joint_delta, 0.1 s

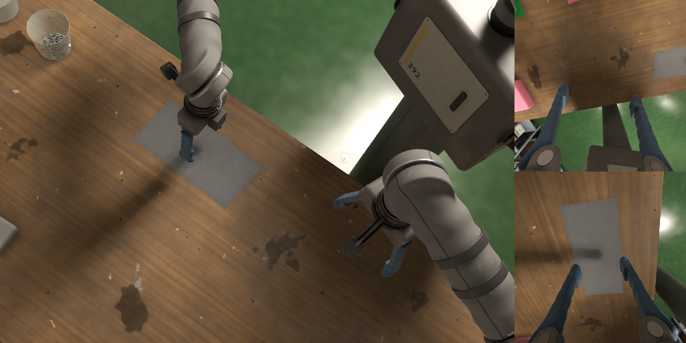R joints 85 45 -86 110 -129 111 95, 491 -189 72, 0 1 -100, -92 -39 0, 80. L joints 102 45 -73 124 -118 135 -146, 379 170 258, 0 0 -100, 3 -100 0, 124. Camera 775 247 1261, -27 -25 -93, -85 52 11

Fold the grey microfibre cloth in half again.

R494497497497495496505500
